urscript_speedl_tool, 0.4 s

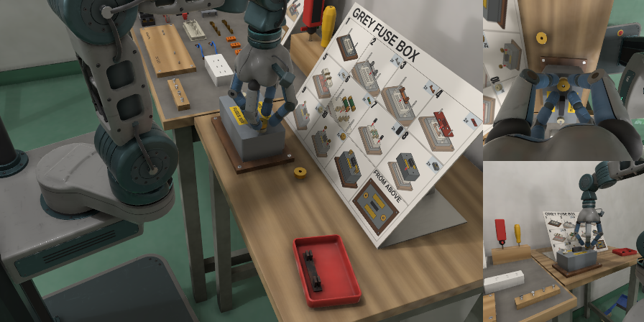R 40 522 743, 0 100 0, -92 0 39, 30, tips 0 -24 157, 24 0 157, 0 24 157, -25 0 157. Base. Camera 633, 0 65 76, 100 0 0

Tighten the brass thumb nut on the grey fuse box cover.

speedl(in_tool([0.000, 0.000, 0.022, -0.01, -0.01, -1.68]), a=5)
rq_move(208)
set_thumb([0.000, 0.000, 0.000])
set_index([0.000, 0.000, 0.000])
set_middle([0.000, 0.000, 0.000])
set_ring([0.000, 0.000, 0.000])
set_base([0.000, 0.000, 0.000])
